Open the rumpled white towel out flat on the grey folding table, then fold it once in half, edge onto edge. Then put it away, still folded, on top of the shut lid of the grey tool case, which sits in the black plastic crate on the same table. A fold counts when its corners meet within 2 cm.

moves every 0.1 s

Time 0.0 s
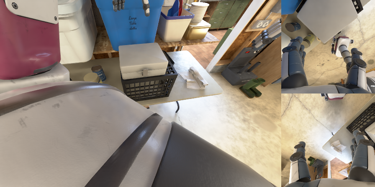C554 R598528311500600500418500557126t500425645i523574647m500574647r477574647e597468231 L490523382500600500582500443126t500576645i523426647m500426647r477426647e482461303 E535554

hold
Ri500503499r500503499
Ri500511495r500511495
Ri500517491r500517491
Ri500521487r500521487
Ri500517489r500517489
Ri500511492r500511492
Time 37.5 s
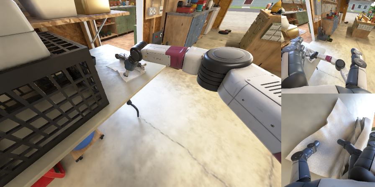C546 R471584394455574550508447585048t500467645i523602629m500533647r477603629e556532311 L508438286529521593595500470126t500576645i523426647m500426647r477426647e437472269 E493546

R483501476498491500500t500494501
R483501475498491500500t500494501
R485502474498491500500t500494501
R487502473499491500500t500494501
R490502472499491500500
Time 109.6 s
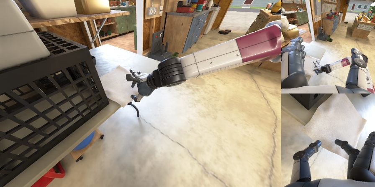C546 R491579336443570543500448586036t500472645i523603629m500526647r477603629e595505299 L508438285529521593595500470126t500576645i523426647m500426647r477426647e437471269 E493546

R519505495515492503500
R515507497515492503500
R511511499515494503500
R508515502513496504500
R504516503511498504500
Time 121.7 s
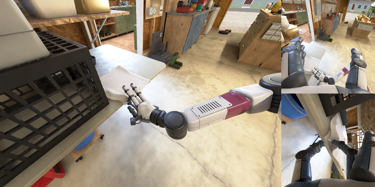C546 R486589323427531560495409541020t500480644i523595636m500517646r477595636e603544299 L508438285529521593595500470126t500576645i523426647m500426647r477426647e437471269 E493546

R505501497r500504497
Rr500505496
hold
hold
R499501500503499498500t500494500m500506500
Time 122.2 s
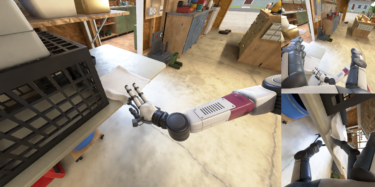C546 R488590321427531560494409540031t500475645i523603629m500524646r477601630e604545299 L508438285529521593595500470126t500576645i523426647m500426647r477426647e437471269 E493546

R499501500505498496500t500493500m500507500
R498501501506497494500
R497500501508497493500e496496503
R497500501510496492500m500501500
R497501501511495491500
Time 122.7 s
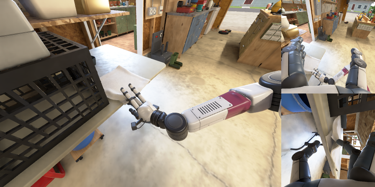C546 R486590322427531560481405525045t500468645i523603629m500530647r477601630e602543300 L508438286529521593595500470126t500576645i523426647m500426647r477426647e437471269 E493546

R497501502512495490500
R496501502512495490500
R497501501511495491500
R497500501509496492500
R496500502506498494500
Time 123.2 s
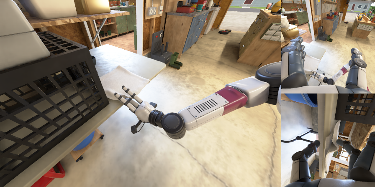C546 R485591322426531560465406506045t500468645i523603629m500530647r477601630e598538303 L508438286529521593595500470126t500576645i523426647m500426647r477426647e437471269 E493546

R494500504504499496500
R490501507502499498500
R487501510
R487500510
R490499508
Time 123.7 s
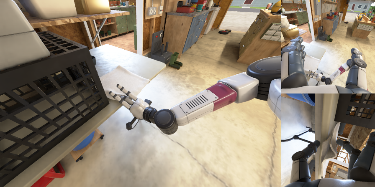C546 R479591327427531560462408501045t500468645i523603629m500530647r477601630e592536305 L508438286529521593595500470126t500576645i523426647m500426647r477426647e437471269 E493546

R494496505
R498493502
R500491500
R500491499
R500491500
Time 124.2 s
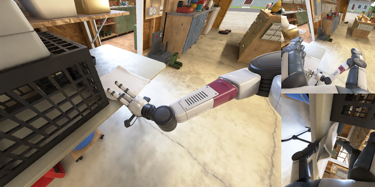C546 R478587327427531560462408502045t500468645i523603629m500530647r477601630e590533306 L508438286529521593595500470126t500576645i523426647m500426647r477426647e437471269 E493546

R500490501
R499491501e502496499
R498493501
R498495501
R498495501
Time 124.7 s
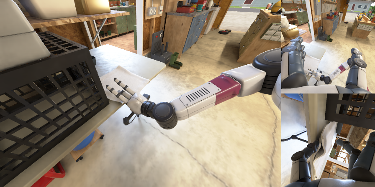C546 R477584328427532560462408502046t500467645i523603629m500530647r477601630e591531306 L508438286529521593595500470126t500576645i523426647m500426647r477426647e437472269 E493546

R498496501
hold
Rt500503500
R499500501
R499500501501500500500t500505500m500496500
R499502500505498496500t500513500m500488500
R499503499510496493500
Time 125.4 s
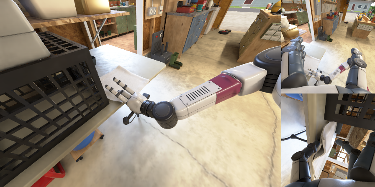C546 R477583328427532560459409499040t500469645i523603629m500527647r477601630e590529306 L508438286529521593595500470126t500576645i523426647m500426647r477426647e437472269 E493546

R500504498512495491500t500508500m500495500
R501503499512495490500t500506500m500497500
R501503499512495490500t500505498i500499501m500493498r500501499
R501504499512495490500t500503500i500499500m500498500
R500504499512495490500t500505498i500499501m500494498
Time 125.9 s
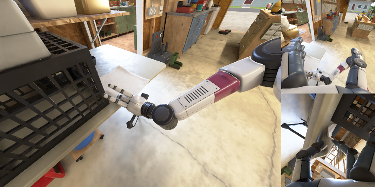C546 R477585327427531561446420475019t500480645i523602630m500517646r477601631e586524307 L508438286529521593595500470126t500576645i523426647m500426647r477426647e437472269 E493546

R500503499512495489500t500500501i500501499m500502501r500502498
R500502499512495489500e492491501
R500502499511495491500t500498501
R500501500507497494500t500499500r500503497
hold
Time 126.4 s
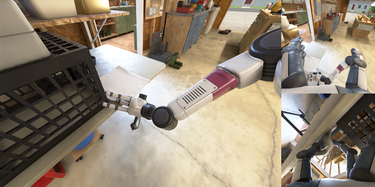C546 R477586327427531560437437455021t500480645i523603629m500518647r477600631e582520307 L508438286529521593595500470126t500576645i523426647m500426647r477426647e437472269 E493546

hold
hold
R501500500500501506500
R501500500501501511500
R502501500502501512500
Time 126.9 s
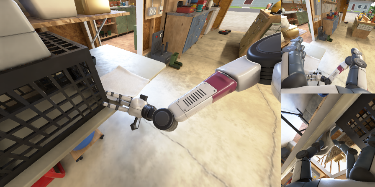C546 R478586327426527561439434456021t500480645i523603629m500518647r477601631e584525308 L508438286529521593595500470126t500576645i523426647m500426647r477426647e437472269 E493546

R502500500502502512500
R501500499501501508500
hold
hold
hold
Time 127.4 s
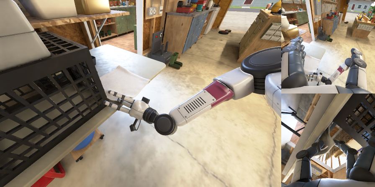C546 R478586327424516563448427455021t500480645i523603629m500518647r477600631e586532307 L508438286529521593595500470126t500576645i523426647m500426647r477426647e437472269 E493546

R501502501t500504500m500496500r500502498
R502503502t500505500m500495500
R502503503t500505500m500495500
R502503502t500505500m500495500
R502503501t500505500m500495500
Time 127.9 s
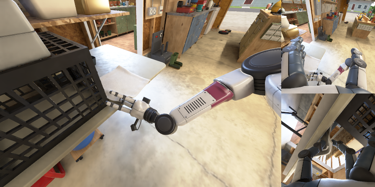C546 R479587328424516563448427455010t500485645i523603629m500513647r477600632e587532307 L508438286529521593595500470126t500576645i523426647m500426647r477426647e437472269 E493546

R502502501t500505500m500495500
R501501501t500505500m500494500
Rt500505500m500494500
Rt500506499m500493499
Rt500507499m500492499
Rt500508497i500499501m500489495
Rt500518491i500495504m500473485r500500499
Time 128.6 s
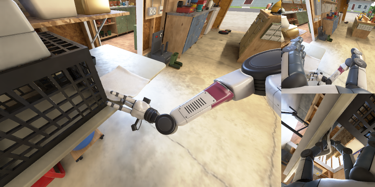C546 R479588328424516563448427455003t500488647i523602629m500509648r477600632e587533307 L508438286529521593595500470126t500576645i523426647m500426647r477426647e437472269 E493546

Rt500528484i500494505m500461473r500497503
Rt500530482i500494505m500458470r500494504
Ri500494505r500494504
Ri500494505r500494504
Ri500493505r500493504
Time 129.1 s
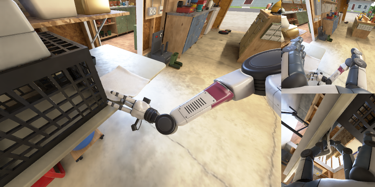C546 R479588328424516563448427455002t500489646i523594637m500508648r477591638e587533307 L508438286529521593595500470126t500576645i523426647m500426647r477426647e437472269 E493546

Ri500493504r500493504
R500500500499500501500t500529483i500495503m500459471
R500498500494502503500t500520489i500501499m500470481r500502499
R499497500489503506500t500501496i500509494m500495494r500510494
R500496498486504507500t500487499i500513491m500513499r500515489
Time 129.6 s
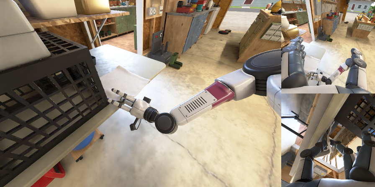C546 R479587328425518563451420465004t500488645i523593637m500509646r477592638e588533307 L508438286529521593595500470126t500576645i523426647m500426647r477426647e437472269 E493546

R501497497485504508500t500485499i500511491m500516499r500513490
R500498496485504508500t500484500i500507494m500518500
R499499496486504508500t500492500m500509500
R498500495486504507500t500497500m500502500e505507499
R497501495486503507500m500499501e504508499
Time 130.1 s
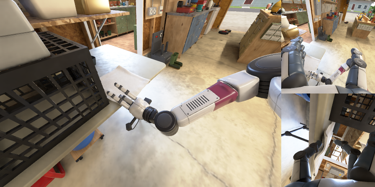C546 R479586325426525563462408492034t500473645i523602629m500525646r477602629e590534306 L508438286529521593595500470126t500576645i523426647m500426647r477426647e437471269 E493546

R496502495486503508500t500501500
R496503496486504508500
R496503497486504508500m500499500
R496504497487503507500
R496504498492502504500
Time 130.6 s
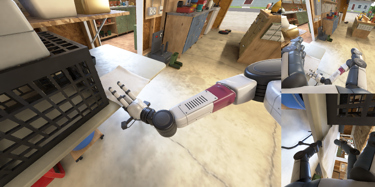C546 R477588323426531560475405518033t500474645i523602629m500524647r477602629e591538306 L508438285529521593595500470126t500576645i523426647m500426647r477426647e437471269 E493546

R497503498
hold
R500501499500500500500
hold
hold
R500501500t500504500m500495500
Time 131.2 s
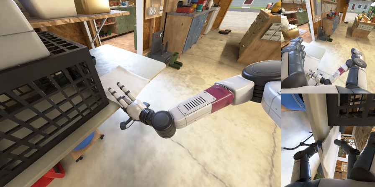C546 R476588323427531560475405519032t500474645i523602629m500524647r477602629e590539306 L508438285529521593595500470126t500576645i523426647m500426647r477426647e437471269 E493546

R501502500
R501503499t500504500m500495500
R502503499t500504500m500495500
R501502499t500504500m500495500
R501502499t500504500m500495500
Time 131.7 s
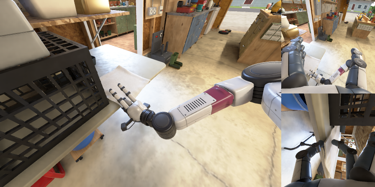C546 R477590322427531560475405519019t500480645i523602629m500516647r477602629e590540305 L508438285529521593595500470126t500576645i523426647m500426647r477426647e437471269 E493546

R501503499t500504500m500495500
R502503499t500504500m500495500
R502503499t500504501m500494500
Rt500504501m500494500
R501502500t500505500m500494500
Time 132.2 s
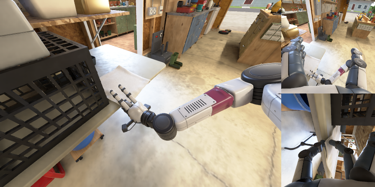C546 R477591322427531560475405519006t500485645i523602629m500509647r477602629e591541305 L508438285529521593595500470126t500576645i523426647m500426647r477426647e437471269 E493546

Rt500506500m500494500
Rt500506500m500494500
Rt500506500m500493499
Rt500507499m500495498
Rt500507497m500489495
R500499500t500517491i500496504m500473485r500496504
R500494501t500526485i500494505m500461474r500494505
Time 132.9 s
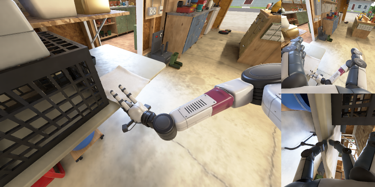C546 R478591322427531560475405519000t500489646i523602629m500507648r477602629e591541305 L508438286529521593595500470126t500576645i523426647m500426647r477426647e437471269 E493546

R499488503t500528483i500494505m500458469r500494505
R499484506i500494505r500494505
R500483508i500494505r500494505
R501483510i500493505m500460470r500493505
R502485512e506489498
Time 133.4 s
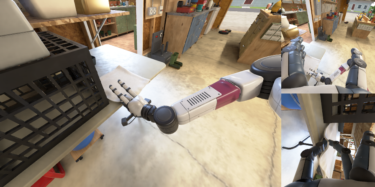C546 R478584325427531560475405519000t500490645i523593638m500504647r477592638e592534305 L508438285529521593595500470126t500576645i523426647m500426647r477426647e437471269 E493546

R504489514e509493496
R507495514i500496503r500496502
R508502509i500495503r500495503
R507510502i500496502r500495503
R504513497i500499500r500495503
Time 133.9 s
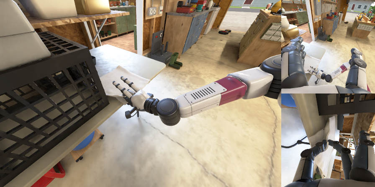C546 R481583331427531560475405519000t500490645i523585642m500504647r477585642e596534304 L508439286529521593595500470126t500576645i523426647m500426647r477426647e437472269 E493546

R502512494i500499501
R500510493i500496502r500498501
R500508495i500497502
R500508496i500501499
R500507497i500500499r500499500
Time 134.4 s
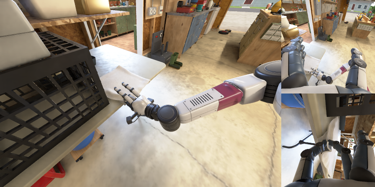C546 R481588328427531560475405519000t500490645i523583643m500504647r477582644e596538304 L508438286529521593595500470126t500576645i523426647m500426647r477426647e437472269 E493546

Ri500500499
Ri500498501r500499500
Ri500495502r500498501
Rr500497501
hold
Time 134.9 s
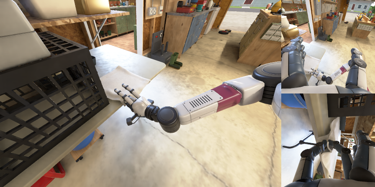C546 R481589327427531560475405519000t500490645i523579644m500504647r477579645e596539304 L508438286529521593595500470126t500576645i523426647m500426647r477426647e437472269 E493546

Rm500461471
Rt500517490i500506497m500474482r500506497
Rt500495498i500514492m500502496r500517491
Rt500480499i500519489m500524499r500516491
Rt500477500i500515490m500527500r500515490
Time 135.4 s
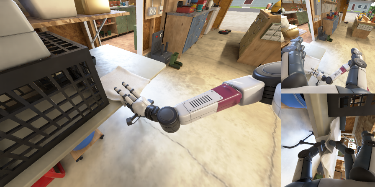C546 R481589328427531560475405519015t500482644i523593637m500515646r477592637e596539304 L508438286529521593595500470126t500576645i523426647m500426647r477426647e437472269 E493546

Rt500476500i500511492m500525501r500509493
Rt500487500i500508494m500511500r500509493
Rt500496500m500502500
Rt500501500
hold
R500500499
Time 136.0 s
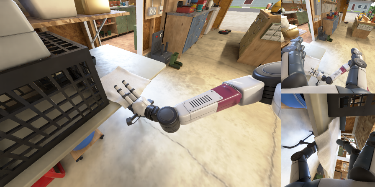C546 R481589327427531560475405519046t500467645i523603629m500531646r477602630e596539304 L508438286529521593595500470126t500576645i523426647m500426647r477426647e437472269 E493546

R502500498
R505500496
R506501494
R506501494
R506501494
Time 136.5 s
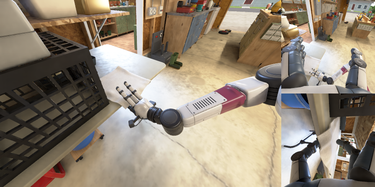C546 R484589325427531560475405519046t500467645i523603629m500530646r477602630e598539303 L508438286529521593595500470126t500576645i523426647m500426647r477426647e437472269 E493546

R507502494
R507503495
R506503495
R506503495
R505503496
